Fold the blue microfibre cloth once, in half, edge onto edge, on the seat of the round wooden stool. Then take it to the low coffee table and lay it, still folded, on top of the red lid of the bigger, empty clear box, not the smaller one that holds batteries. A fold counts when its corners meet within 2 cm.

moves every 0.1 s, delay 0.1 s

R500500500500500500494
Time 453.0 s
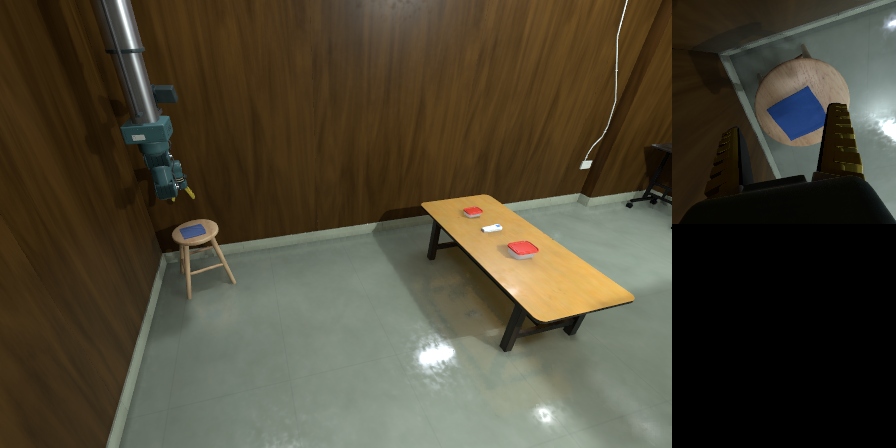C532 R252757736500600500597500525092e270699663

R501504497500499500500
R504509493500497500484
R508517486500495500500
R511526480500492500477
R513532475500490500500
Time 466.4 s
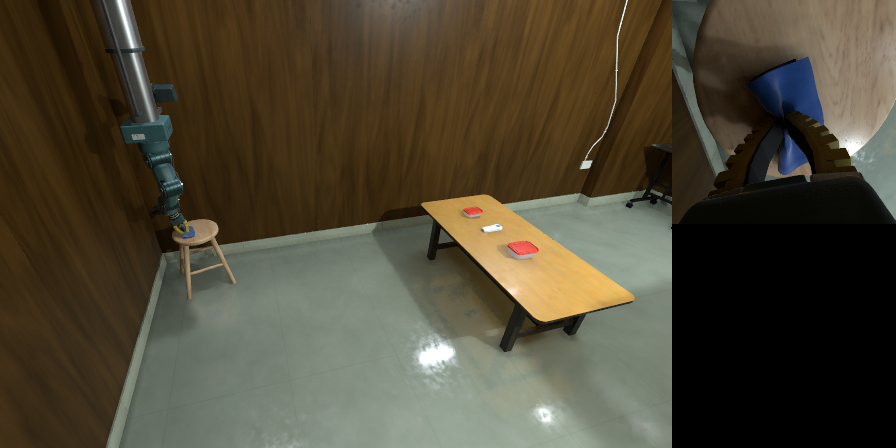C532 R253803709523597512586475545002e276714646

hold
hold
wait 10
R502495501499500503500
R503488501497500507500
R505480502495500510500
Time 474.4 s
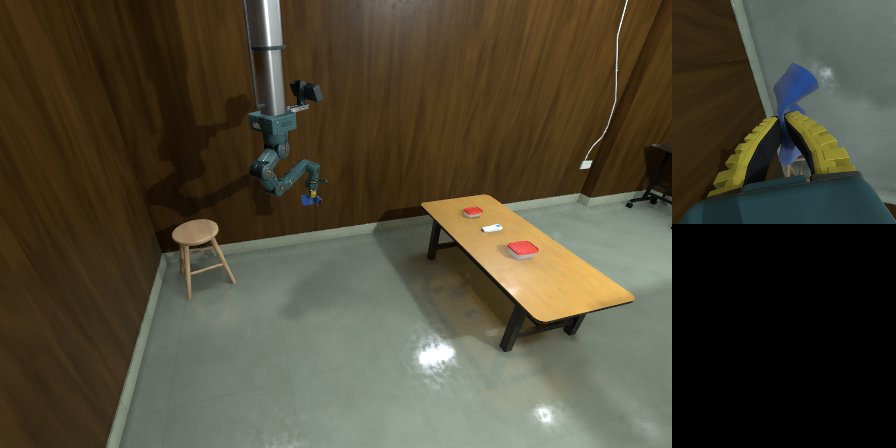C532 R471753742491595530526532409002e427702671

B555466442
B554470444
B552474446
B550478449
B548481452
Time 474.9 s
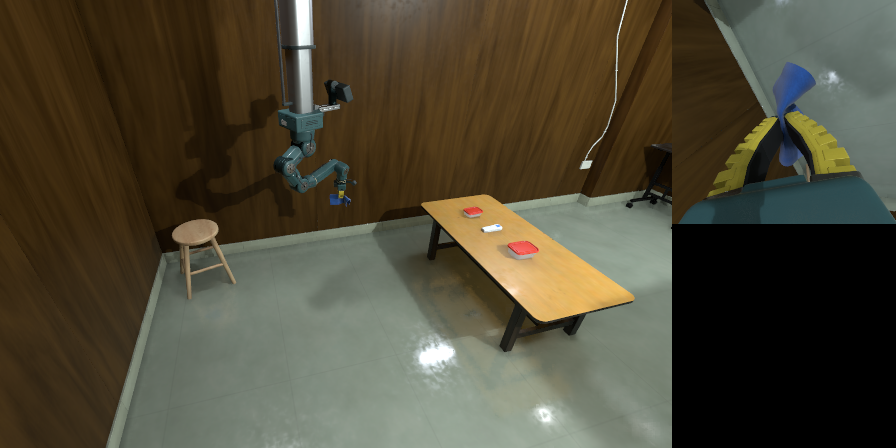C532 R516753740498595532506532405002e457702681

B545484454
B542486457
B538489460
B534492463
B531494467
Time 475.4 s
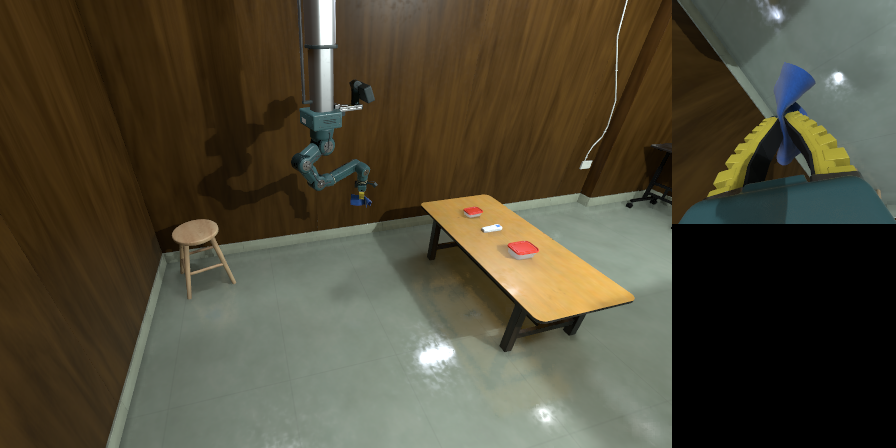C532 R548753737503595531490532406002e478702689

B528495471
B524496475
B520497478
B516498482
B512499486
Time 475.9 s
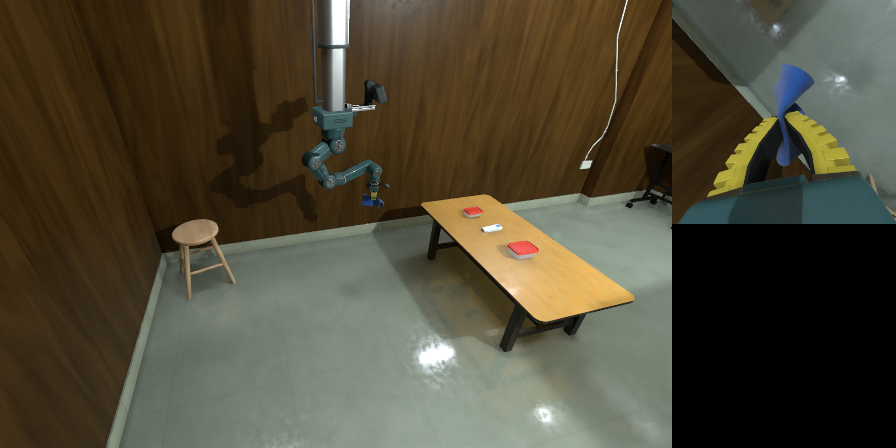C532 R565753734506595531481532407002e490702693

B508499490
B505499494
hold
B503500497
B505500494
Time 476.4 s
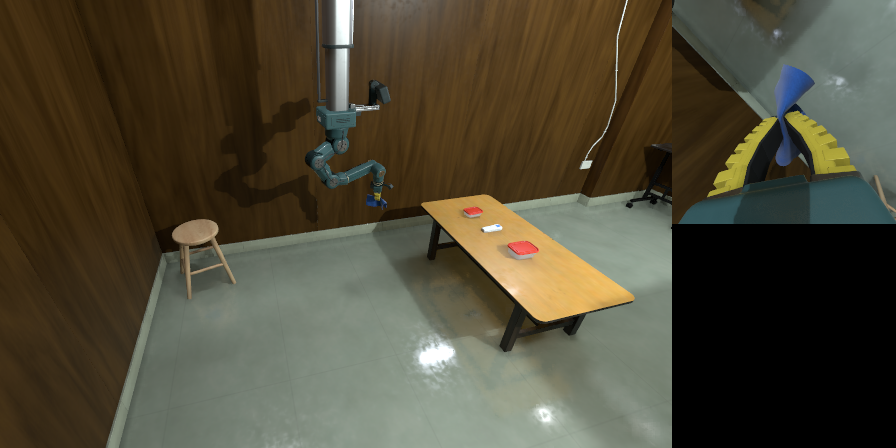C532 R569753733507595531479531408002e493702694

B509499489
B513499485
B516500481
B519499477
B523499473
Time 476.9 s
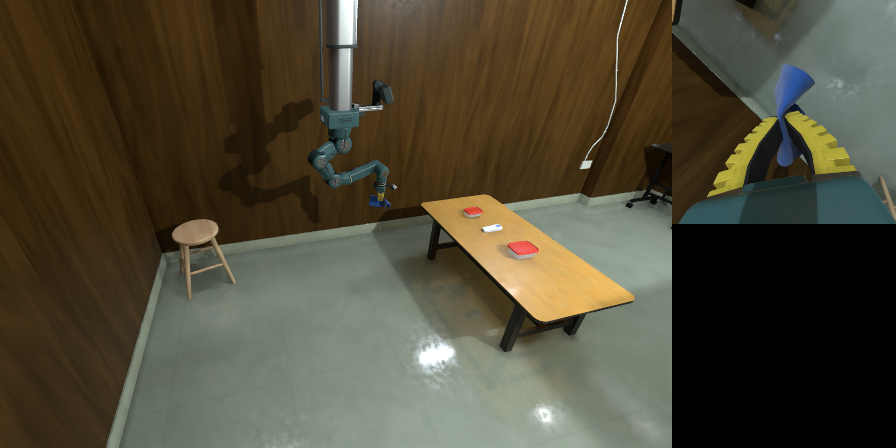C532 R576753731509595530474532409002e499702696

B527500469
B531501465
B535501462
B539502459
B542505456
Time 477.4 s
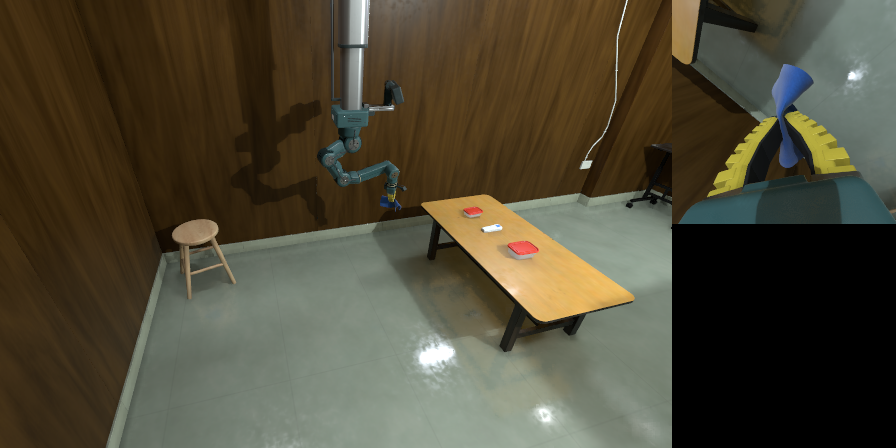C532 R598753725513595529461532414002e516702702

B545506453
B549508450
B553511447
B556513445
B558517443
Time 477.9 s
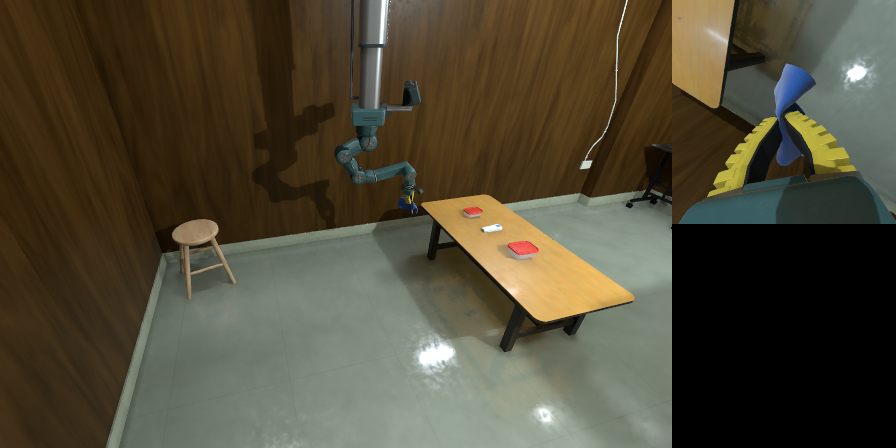C532 R625753719518595526446532422002e543702711

B560521441
B562524439
B563527438
B564531437
B563536436
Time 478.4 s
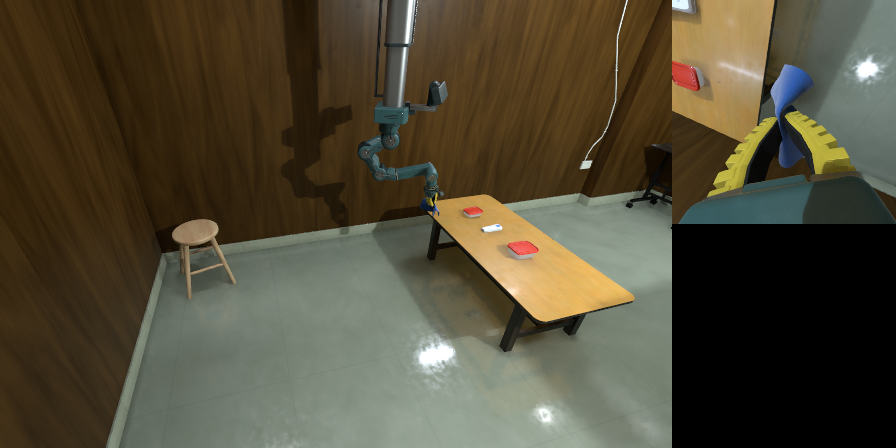C532 R663753710524595521428532438002e578702723

B562540435
B561542435
B559545435
B556548436
B554551436
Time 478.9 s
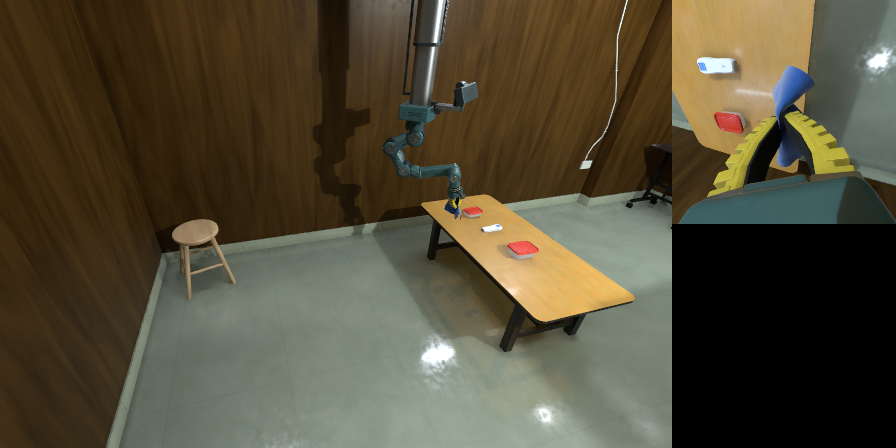C532 R694753704528595515416532455002e618702737

B550552437
B546553438
B542554439
B538554441
B534552443
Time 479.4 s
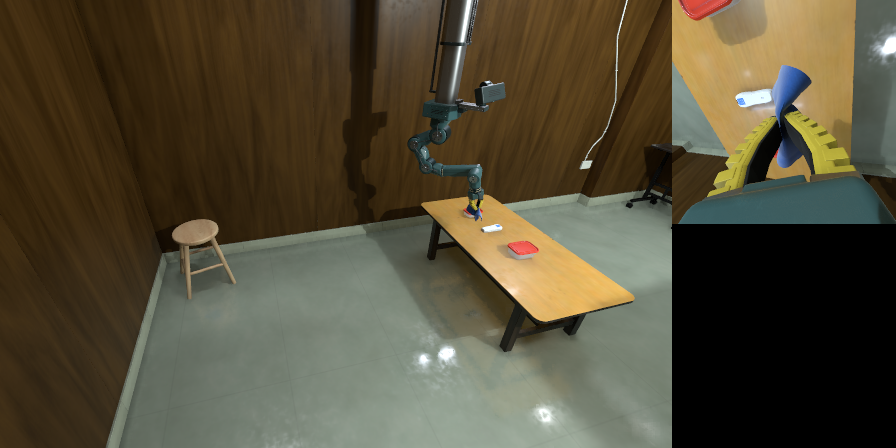C532 R726753698531595507408532478002e657702749

B530551444
B526550446
B523548449
B519545453
B516542456
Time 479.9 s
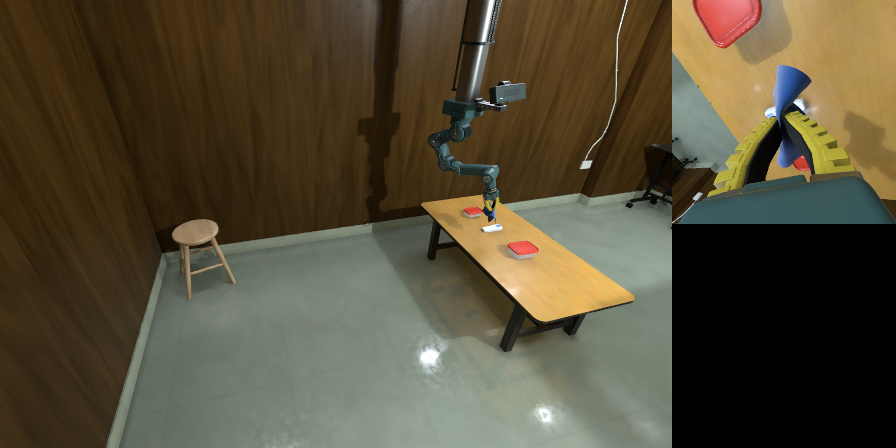C532 R744753695532595502405532496002e687702758

B513539458
B511535461
B509532465
B506528469
B505525472
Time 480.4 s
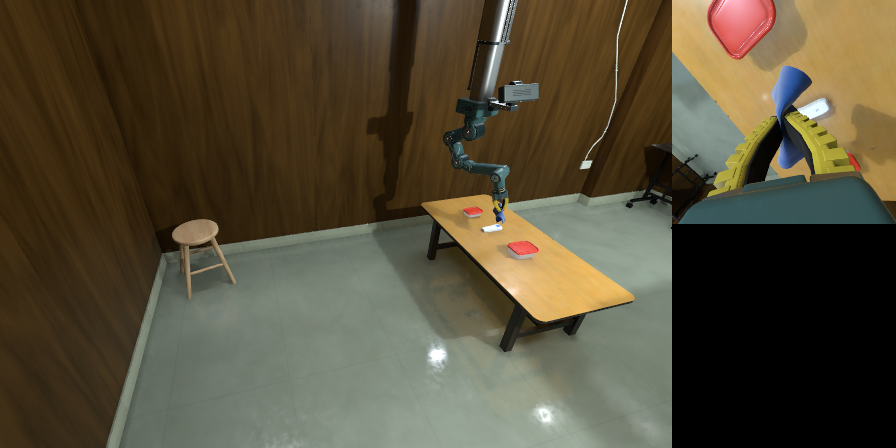C532 R755753693531595497406532510002e708702764

B504521476
B503517480
B502514484
B501510488
B501506493
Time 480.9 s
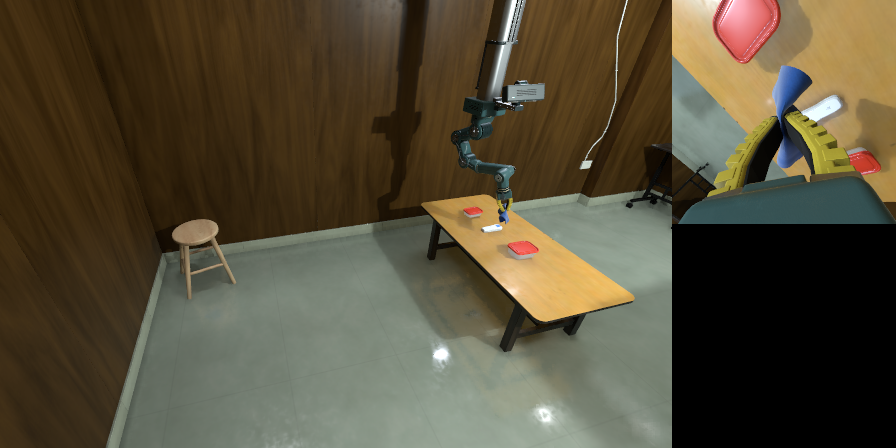C532 R760753693531595494407532517002e717702767

B501503497
hold
hold
hold
hold
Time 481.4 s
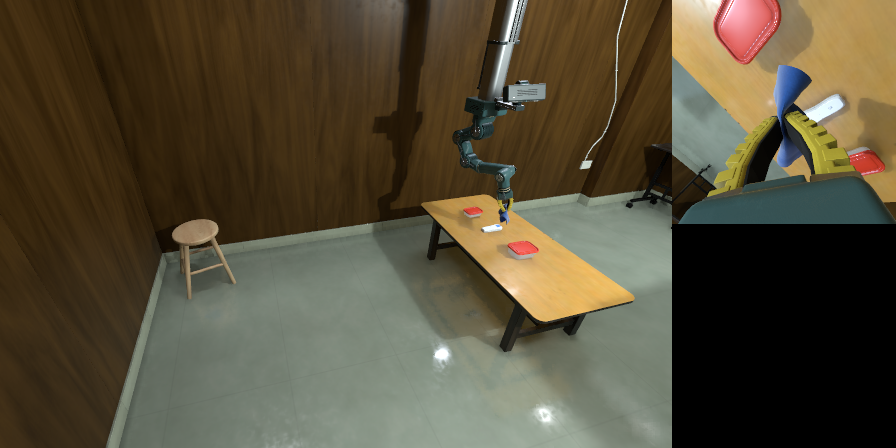C532 R760753693531595494407531518002e718702767

hold
hold
hold
hold
hold
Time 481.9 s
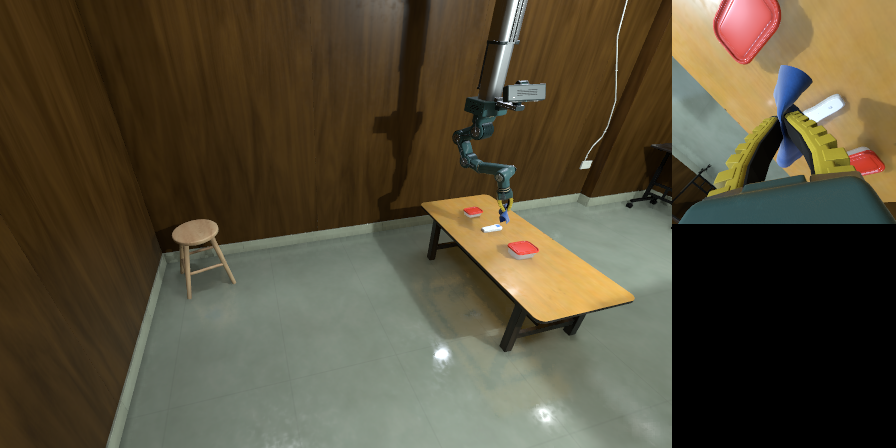C532 R760753693531595494407531518002e718702767

hold
hold
hold
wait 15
R501501498500503500500
R502502495500506500500
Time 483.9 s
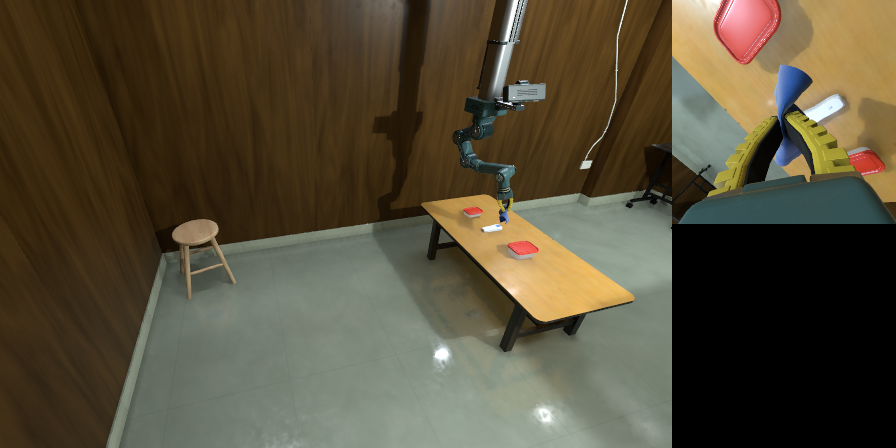C532 R760753692531595493407531520002e718702767

R504503492500510500500
R505504489500514500500
R506506487500516500500
R507506486500517500500
R507506486500518500500
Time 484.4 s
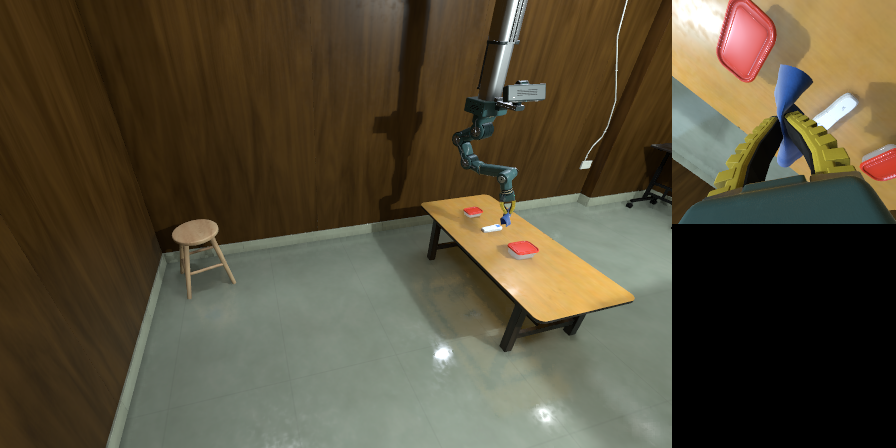C532 R763755686528595486415531543002e719703764

R506505486500518500500
R507505486499518500500
R507506486499518500500
R506506486500518500500
R506505485500517500500
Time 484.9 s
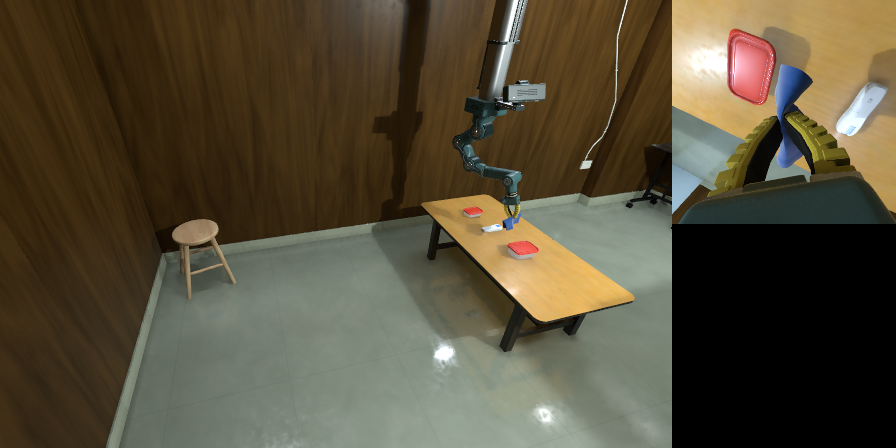C532 R767759678522595478434531569002e722705759

R507505485499517500500
R507506487500518500500
R506506487500518500500
R506506486500518500500
R506505487499516500500
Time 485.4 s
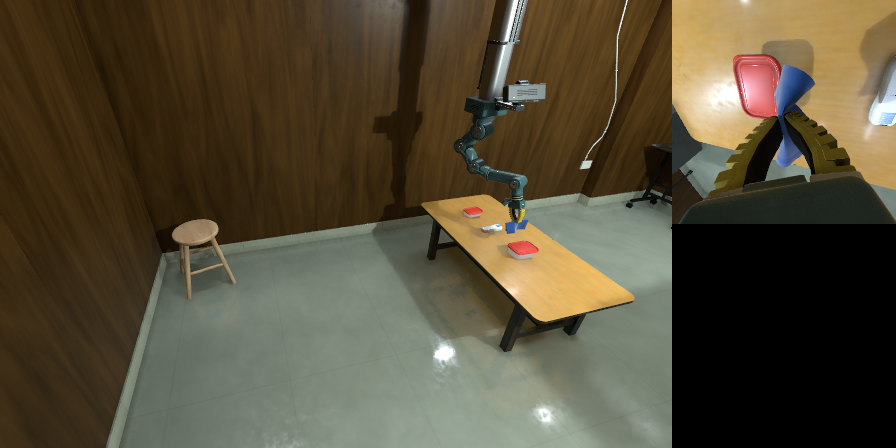C532 R770762671513595472460530587002e728707753

R505504489499514500500
R504503492500511500500
R503502494500507500500
hold
R500500500500501500500
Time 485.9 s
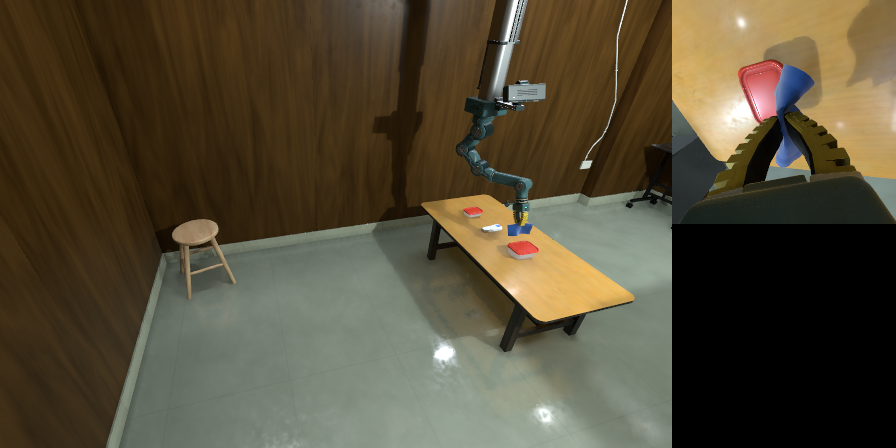C532 R772763666508595470476531592002e731708749

hold
hold
hold
hold
hold
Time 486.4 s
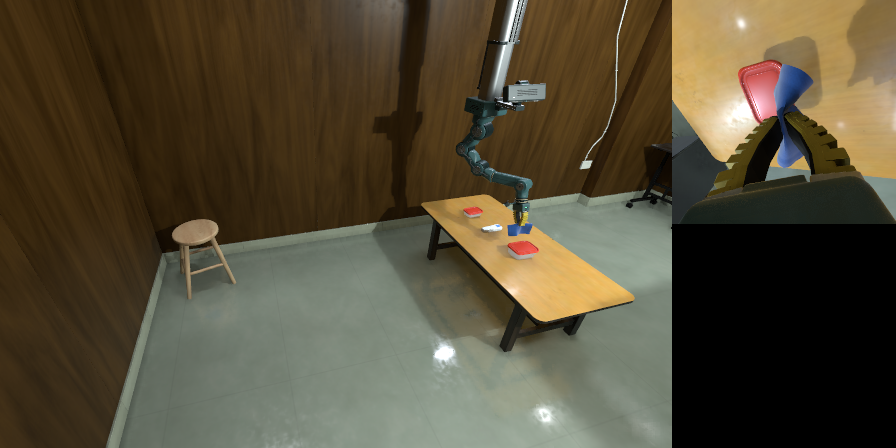C532 R772763667508595470476531592002e731707749

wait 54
R500501500
R501509499501501500500
R501518498502501500500
R503527495503501501500
R504531490503502501500
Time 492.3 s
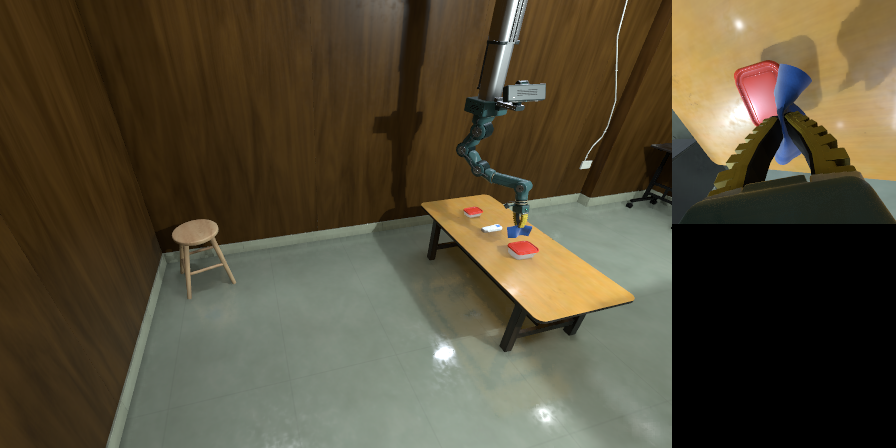C532 R773769666507596472477529593002e733709746

R506527482
R506519475
R506513474498500499500
R506509476497500499500
R505508479496500499500
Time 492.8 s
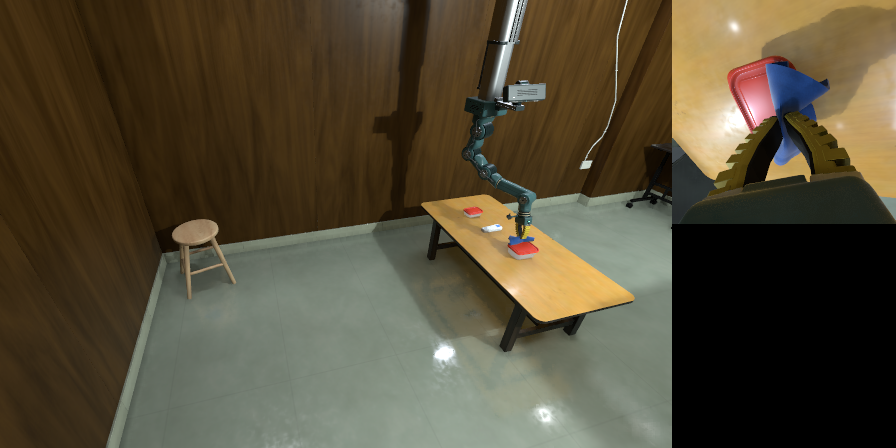C532 R776781655506596473478527594002e741709735

R505506479495500499500
R504505481495500499500
R504504484496500499500
R502502491
R501500497
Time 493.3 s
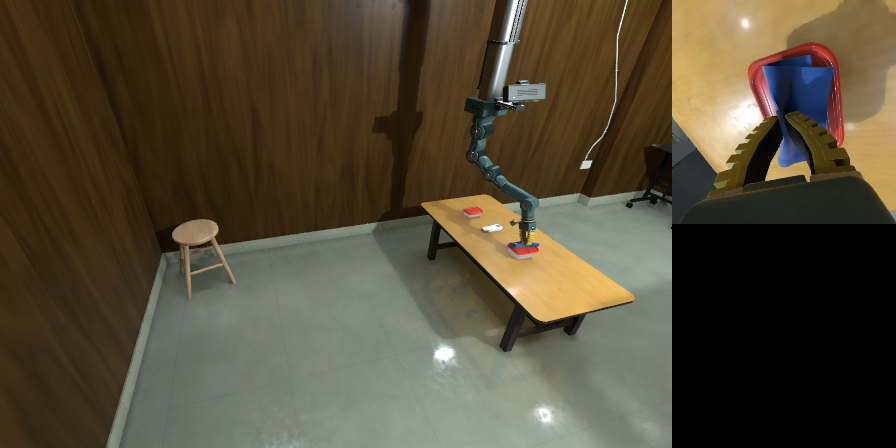C532 R778784645508594467478534592002e744709729

hold
Re497507504
R500500500499500499500
hold
R500500500500500500500
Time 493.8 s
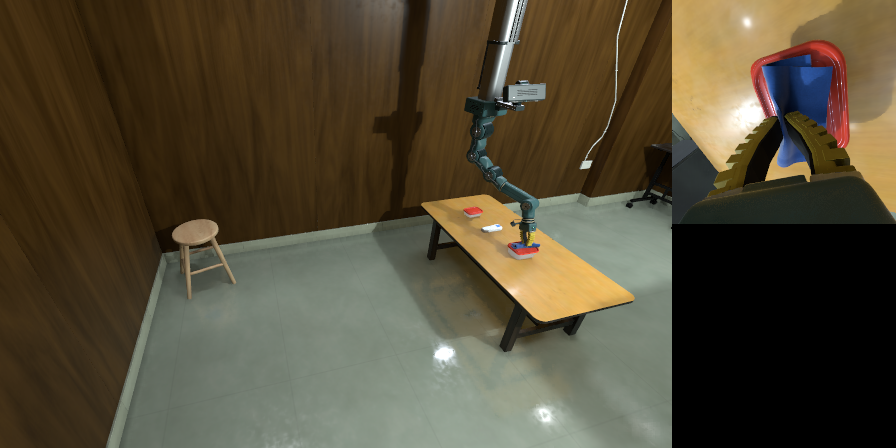C532 R778784645508594466479535591002e744710730

hold
hold
hold
hold
hold
R500500500500500500540
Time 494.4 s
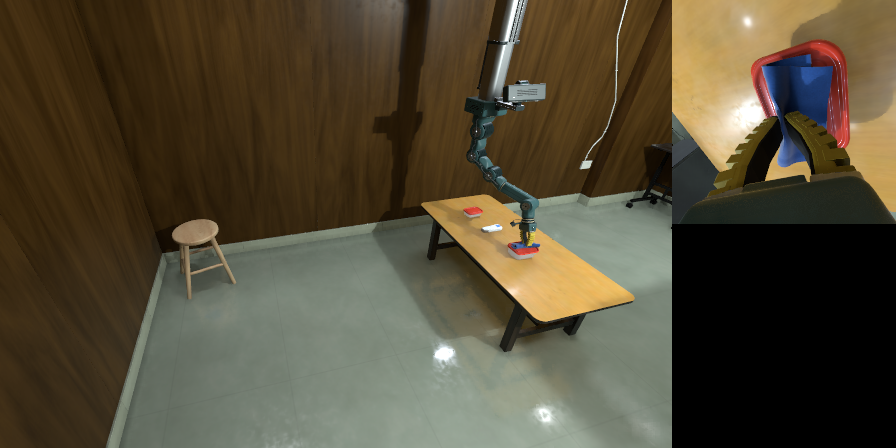C532 R778784645508594466478535591002e744710730

hold
hold
hold
hold
hold
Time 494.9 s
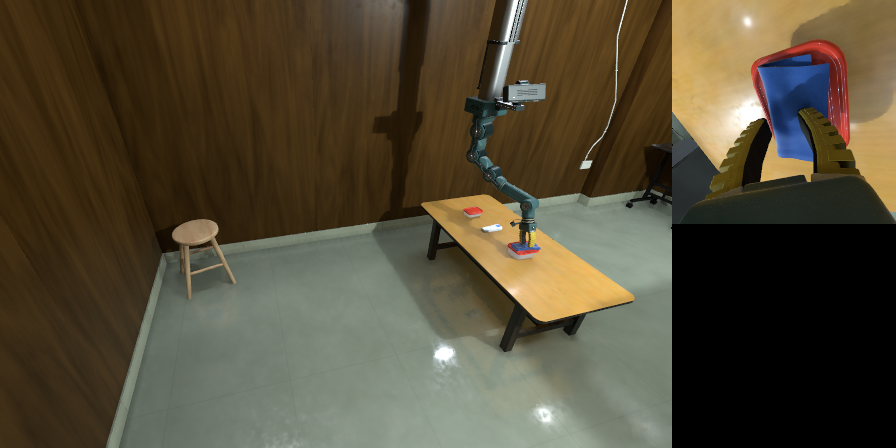C532 R778784645508594466478535591041e744710730

R499496501500500500503
R499488503
R499479506500500500511
R498472509
R497466513500500500517
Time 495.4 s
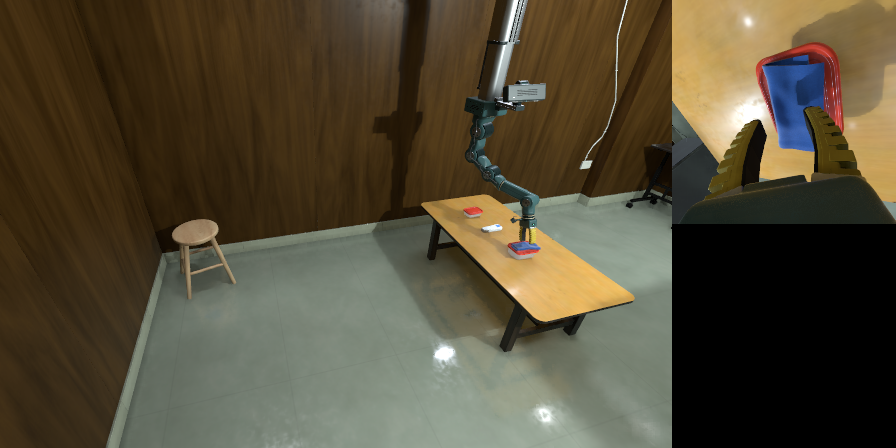C532 R778776647508594466479535591053e741709734

R496462518
R495460521501500501524
R495461521
R496467517501500500514
R497476513
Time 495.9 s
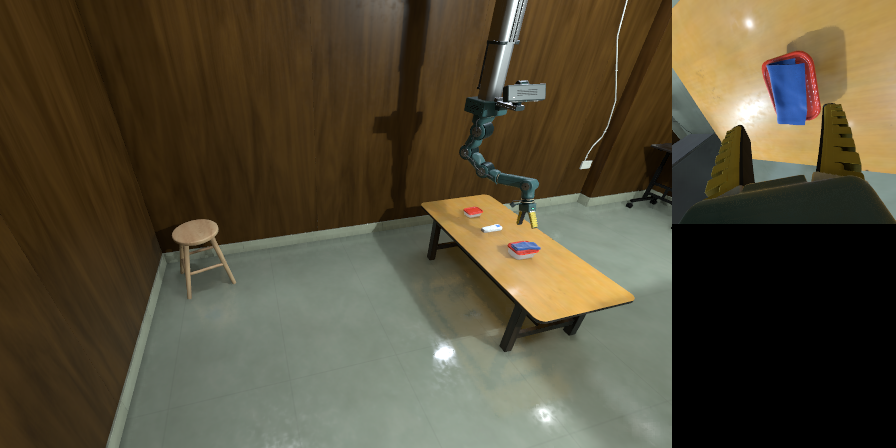C532 R775755657508594466479535591092e736707743

R499486507
R500494502
R500499500
hold
hold
R499505502503501501495
